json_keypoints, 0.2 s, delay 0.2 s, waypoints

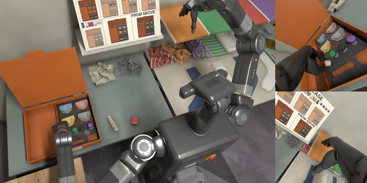R 469 -149 1307, 0 0 -100, 100 0 0, 96, tips 15 -12 123, 21 106 124, 4 106 125, -13 107 122, -28 104 102. L 291 541 873, 0 19 -98, -100 0 0, 10, tips 15 -28 124, 16 -62 126, 7 -45 63, -10 -42 56, -22 -42 51. Base. Camera -132 360 1901, 46 -23 -86, -34 -94 7
{"right": {"points": [469.3, -149.2, 1426.6, 411.4, -149.2, 1306.6, 527.4, -149.4, 1306.7], "thumb": [15.0, -12.0, 123.1], "index": [21.1, 105.6, 124.2], "middle": [4.0, 106.2, 125.3], "ring": [-12.5, 106.7, 121.6], "little": [-28.1, 104.4, 102.2]}, "left": {"points": [291.0, 517.4, 990.4, 276.5, 540.6, 872.6, 306.1, 540.6, 872.7], "thumb": [14.8, -28.4, 124.5], "index": [16.2, -61.5, 125.8], "middle": [6.9, -44.6, 63.2], "ring": [-10.0, -42.1, 56.5], "little": [-21.8, -41.6, 51.1]}, "base": [0.0, 0.0, 0.000]}

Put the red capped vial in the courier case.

{"right": {"points": [469.4, -149.2, 1426.8, 411.2, -149.1, 1306.9, 527.2, -149.2, 1306.7], "thumb": [14.9, -11.9, 123.1]}, "left": {"points": [282.9, 483.2, 976.2, 272.7, 536.9, 868.9, 292.7, 536.9, 868.9], "thumb": [17.8, -43.4, 120.5], "index": [18.2, -45.9, 120.6], "ring": [-10.0, -43.1, 55.5], "little": [-21.0, -40.9, 51.9]}, "base": [-0.2, 0.2, 0.000]}
